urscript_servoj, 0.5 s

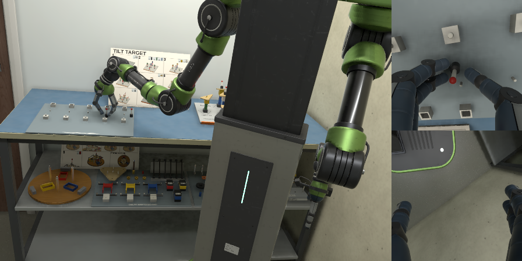R joints 0 -47 123 0 -104 0, 128 -220 758, 21 0 -98, 98 0 21, 126, tips 0 -75 146, 12 74 147, -12 74 147. L joints 73 20 86 -19 -75 -148, 216 753 882, 1 -7 -100, -26 96 -7, 21, tips 0 19 145, 12 -18 146, -12 -18 146. Torso joints 653. Base. Camera -1010 -96 1509, 86 28 -42, 36 -93 12
servoj([-0.0011, -0.8269, 2.1449, -0.0010, -1.8086, -0.0021]) # right
rq_move(0) # right
set_thumb([0.000, -0.075, 0.146]) # right
set_index([0.012, 0.074, 0.147]) # right
set_middle([-0.012, 0.074, 0.147]) # right
servoj([1.2662, 0.3451, 1.5002, -0.3350, -1.3133, -2.5796]) # left
rq_move(213) # left
set_thumb([0.000, 0.019, 0.145]) # left
set_index([0.012, -0.018, 0.146]) # left
set_middle([-0.012, -0.018, 0.146]) # left
set_torso([0.653])
set_base([0.000, 0.000, 0.0000])

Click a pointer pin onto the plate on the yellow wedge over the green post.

servoj([-0.0028, -0.8269, 2.1451, -0.0002, -1.8089, -0.0004]) # right
servoj([1.2672, 0.3407, 1.4803, -0.3367, -1.2877, -2.5712]) # left
rq_move(226) # left
set_thumb([0.000, 0.016, 0.145]) # left
set_index([0.012, -0.014, 0.146]) # left
set_middle([-0.012, -0.014, 0.146]) # left
